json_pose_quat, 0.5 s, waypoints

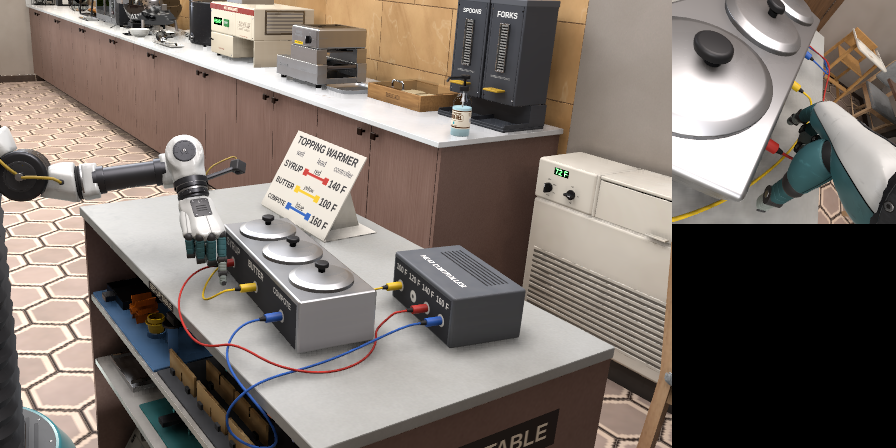R 544 -444 33, 5 1 -100, 9 -100 0, 72, tips 15 -12 123, 16 105 124, 6 44 74, -10 40 66, -21 39 60. Base. Camera 270 -1777 600, 34 88 -33, 94 -35 5
{"arm": {"position": [0.544, -0.444, 0.033], "rotation": [0.002, -0.999, -0.043, -0.025], "gripper": 0.072, "thumb": [0.015, -0.012, 0.123], "index": [0.016, 0.105, 0.124], "middle": [0.006, 0.044, 0.074], "ring": [-0.010, 0.040, 0.066], "little": [-0.021, 0.039, 0.060]}, "base": [0.000, 0.000, 0.000]}

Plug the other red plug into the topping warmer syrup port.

{"arm": {"position": [0.532, -0.420, 0.120], "rotation": [0.002, -0.998, -0.060, -0.026]}}
